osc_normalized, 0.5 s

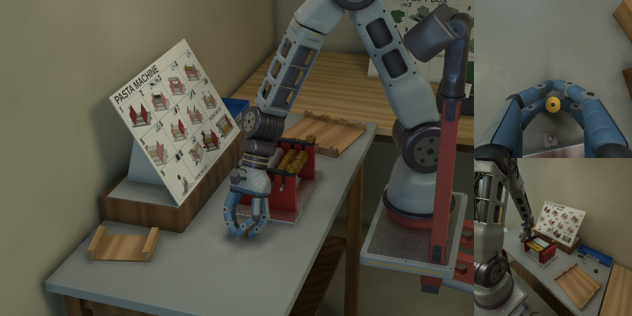R 683 260 24, 9 46 -89, 98 -18 1, 0, tips 18 -5 145, 18 6 146, -18 17 146, -18 -18 146. Base. Camera 144 1614 976, 33 -82 -46, -94 -35 -5

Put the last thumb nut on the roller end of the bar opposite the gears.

[0.008, -0.015, 0.166, 0.000, 0.001, 0.007, 1.00, 0.000, 0.000, 0.000, 0.000, 0.000, 0.000, 0.000, 0.000, 0.000, 0.000, 0.000, 0.000, 0.000, 0.000, 0.000]
